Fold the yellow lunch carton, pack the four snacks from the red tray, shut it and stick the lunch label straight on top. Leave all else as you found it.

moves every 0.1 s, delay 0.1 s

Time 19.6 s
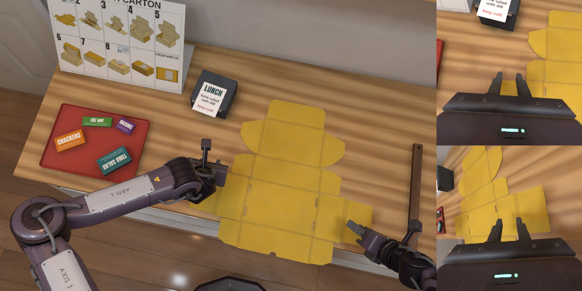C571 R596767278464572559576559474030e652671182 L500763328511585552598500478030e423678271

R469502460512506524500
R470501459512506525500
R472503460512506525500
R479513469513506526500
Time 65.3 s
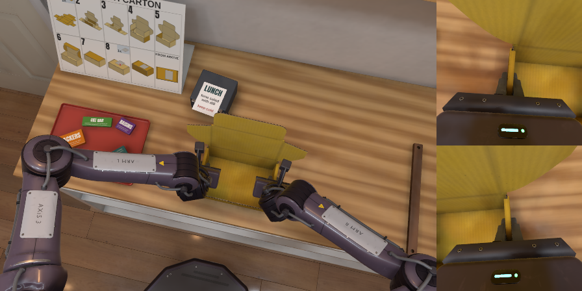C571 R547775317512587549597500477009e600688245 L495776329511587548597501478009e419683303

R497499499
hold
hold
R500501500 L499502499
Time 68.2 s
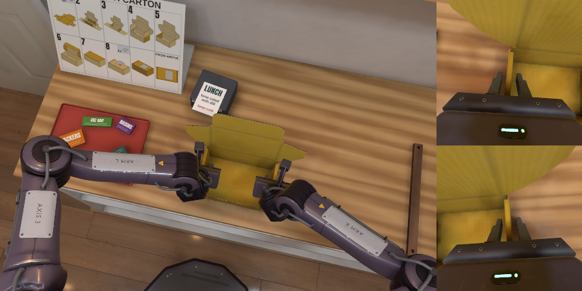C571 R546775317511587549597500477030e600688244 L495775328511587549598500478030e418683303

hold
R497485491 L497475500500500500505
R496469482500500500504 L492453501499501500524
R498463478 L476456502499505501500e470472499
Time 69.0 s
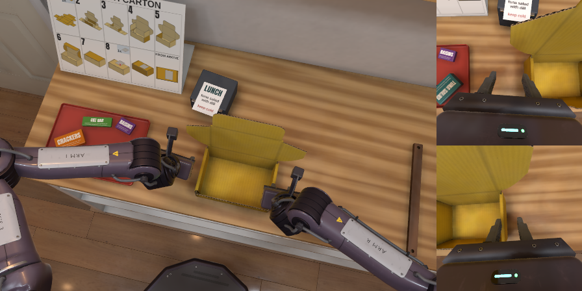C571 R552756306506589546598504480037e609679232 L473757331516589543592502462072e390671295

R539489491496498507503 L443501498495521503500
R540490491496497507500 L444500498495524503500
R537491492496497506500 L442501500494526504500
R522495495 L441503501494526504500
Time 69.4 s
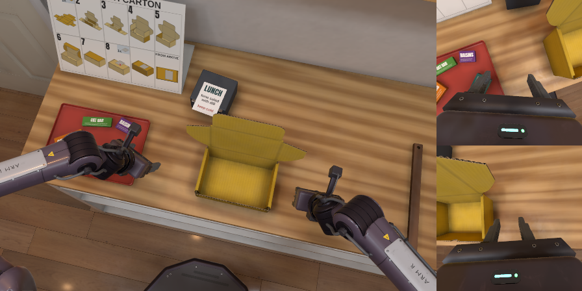C571 R569752302495591540598512483040e614673214 L447757330524593529573502432082e369668275

R507499499 L441506502495523504500
L443512501497517503500
R499500499 L449515499498511502500
L469510497499505501500
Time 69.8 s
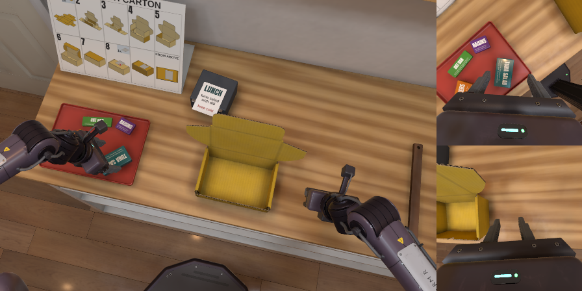C571 R571752303495592540598513483040e614672213 L425761331527595517554500416082e363667266

L490502498
hold
hold
hold
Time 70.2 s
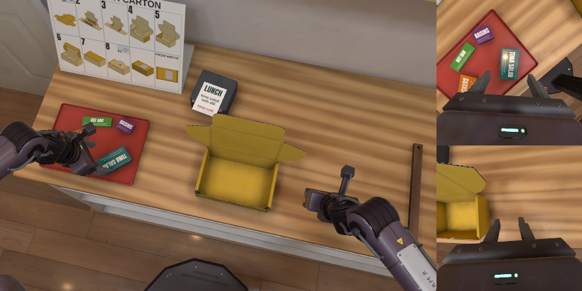C571 R571752302495592540598513483040e614672213 L420763331527595516552500414082e362668263

hold
L503515501
L508530503e511504522
L511534506
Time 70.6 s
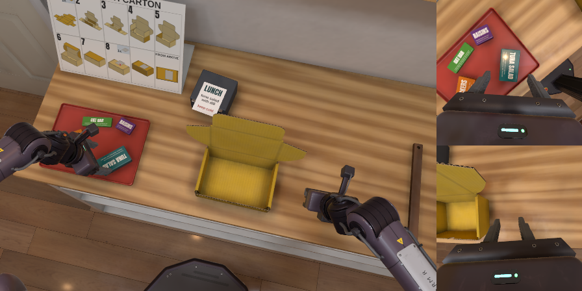C571 R571752302495592540598513483040e614672213 L421768331526595516552500414082e363668264

L512529508
L507525502
L502519499
L499510497
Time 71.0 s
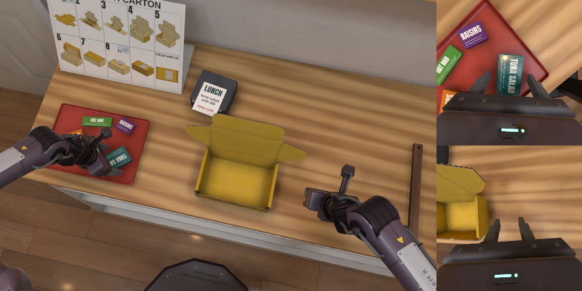C571 R571752302495592540598513483040e614672213 L425781334526595516552500414082e368672274

hold
L500499499
L501499500500500500467
hold
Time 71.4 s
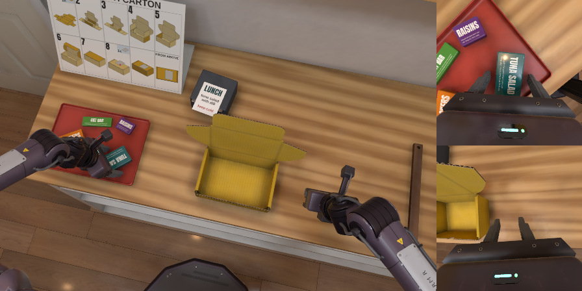C571 R571752302495592540598513483040e614672213 L425782334526595516552500414082e369672274

L500499499
hold
hold
hold
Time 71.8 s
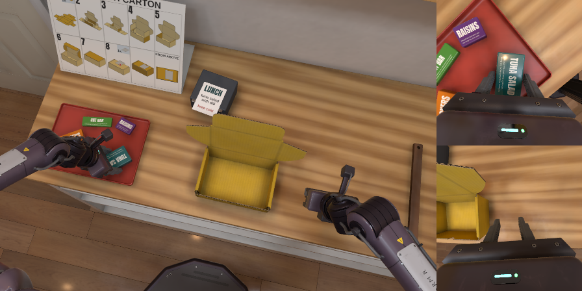C571 R571752302495592540598513483040e614672213 L425782334526595516552500414057e369672274

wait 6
L501499499
hold
hold
hold
L499484498
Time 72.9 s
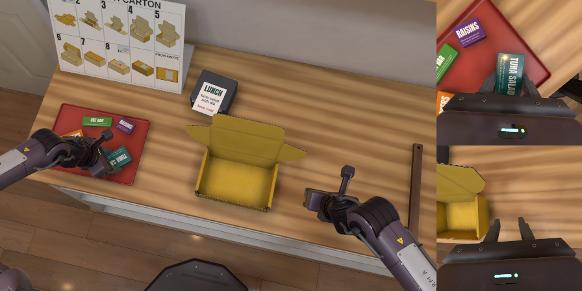C571 R571752302495592540598513483040e614672213 L425782334527595516552500414056e369672274

L499468497500498500500
L500454496500494500500
L505449494500490500500
L524461494500484500500
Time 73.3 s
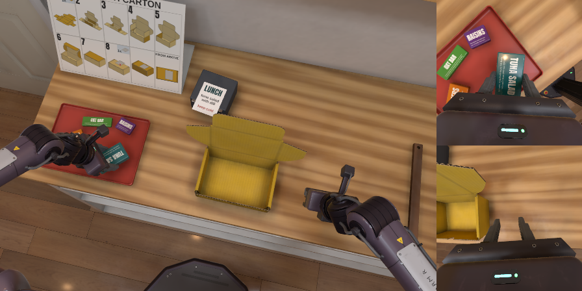C571 R571752302495592540598513483040e614672213 L425767333526595518557500418056e364668267

L545478494500479501500
L557489494500477501500e526497539
L560494494500478500500
L560497493500479500500
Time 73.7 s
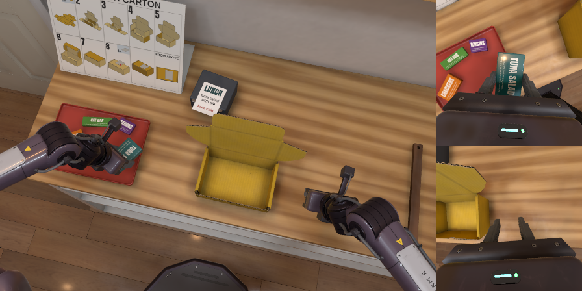C571 R571752302495592540598513483040e614672213 L445758330518595525580501440056e373667280

L560498490500480500500
L559498489500484499500
L557499489500487499500e559504534
L557500489500491500500e562503529
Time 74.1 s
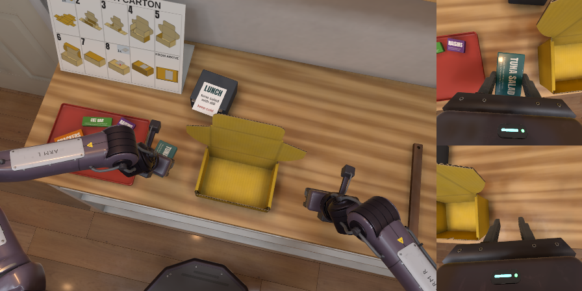C571 R571752302495592540598513483040e614672213 L468758327512595528592500461056e390669295

L558500489501494500500e563505522
L558500489501496499500e563505514
L557500489500497499500e564499508
L558499488500497500500e566494504
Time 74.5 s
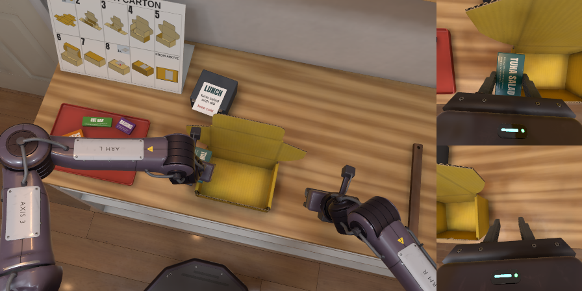C571 R572752302495592540598513483040e614672213 L494758323508595530596500471056e418670305

L558499487500497500500e565495498
L558498488500497499500e564491491
Re500497504 L554498490500497499500e558494485
L533497494
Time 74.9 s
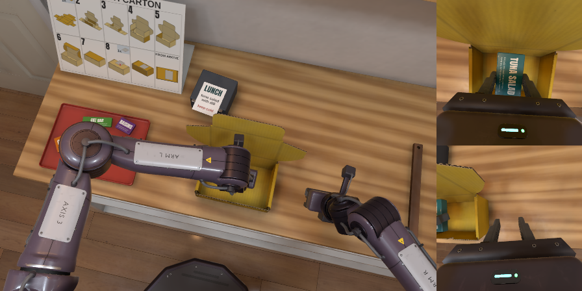C571 R572752302495592540598513483040e614672213 L524759318507595530597500477056e453667302

R498498500
hold
hold
hold
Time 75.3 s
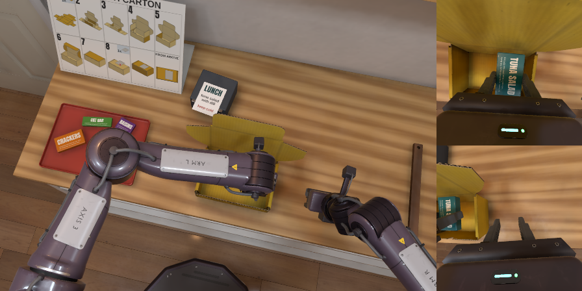C571 R571752302495592540598513483040e614672213 L529758317507595530597500477056e455667302

hold
L499519495
L498540493
L497546494501500500500
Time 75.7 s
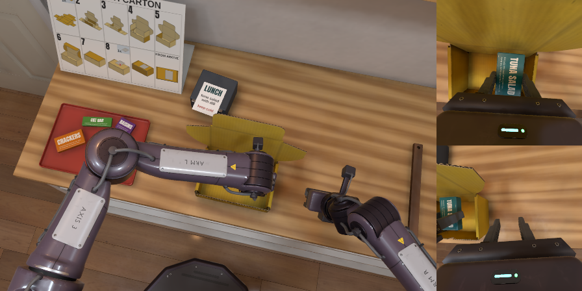C571 R572752302495592540598513483040e614672213 L529764316507595529597500477056e457672301

L497542498
L498531499
L498518498500500500514
L498508498500500500511
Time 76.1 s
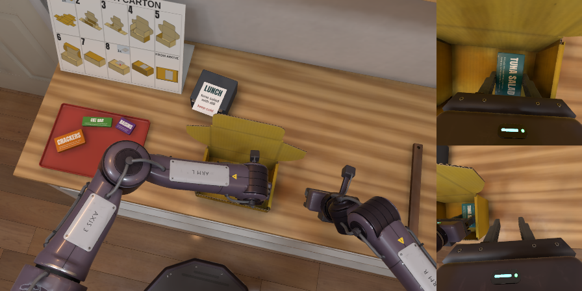C571 R571752302495592540598513483040e614672213 L529781315506595530597500478056e459680299

hold
hold
hold
hold
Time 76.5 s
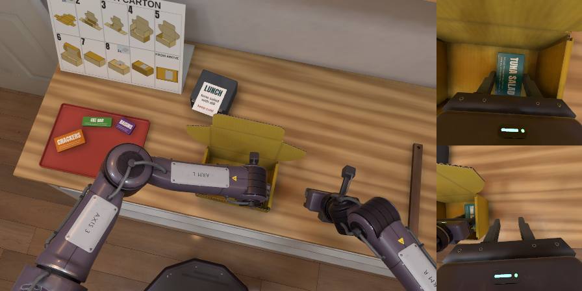C571 R572752302495592540598513483040e614672213 L529782315507595530597500477067e459681299

hold
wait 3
L497499500
hold
hold
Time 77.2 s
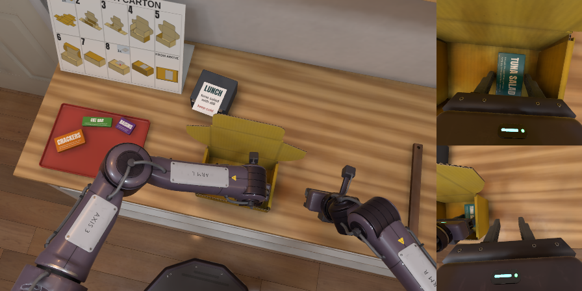C571 R572752302495592540598513483040e614672213 L529782315506595530597500477067e458681299

hold
L498474499
L496450500
L485445502500501500500
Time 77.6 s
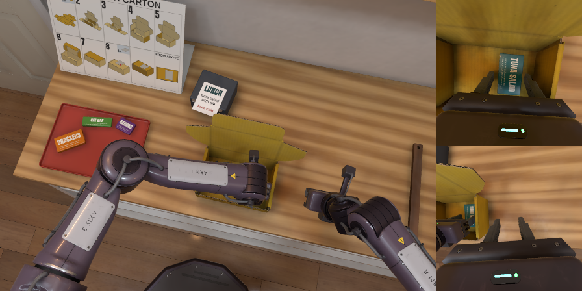C571 R572752302495592540598513483040e614672213 L528771315507595530597500477067e456675301

L472453503500503500503e469471512
L458469506500505500500e457476512
Re500500502 L447485507500506500505e447485509
L441496509500506500500e442492506
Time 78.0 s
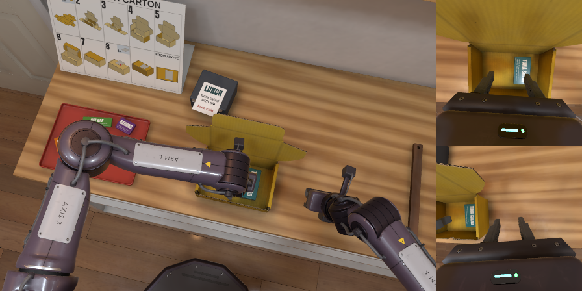C571 R571752302495592540598513483040e614671213 L511758318509595530596500471067e437665306

L441501511499506500507e440496500
L442502509499507500500e441496495
L443501507500507500500e442495489
L444500508500507500500
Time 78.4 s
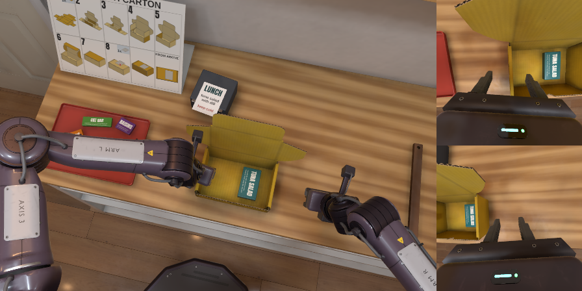C571 R571752302495592540598513483040e614671213 L486758322512595529592500461074e409662303

L444500511500508500503
L441499514500510500500
L441498515500511500500
L442498515500513500500
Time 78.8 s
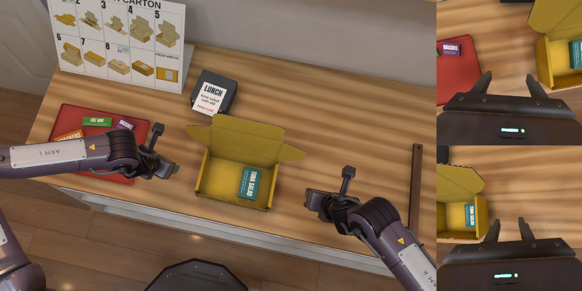C571 R571752302495592540598513483040e614671213 L460758328516595526585500448077e384662290

L444499516500515500500e464499467
Re499503503 L444501514500515500500
L443502513500515500500
L444501513500516501500
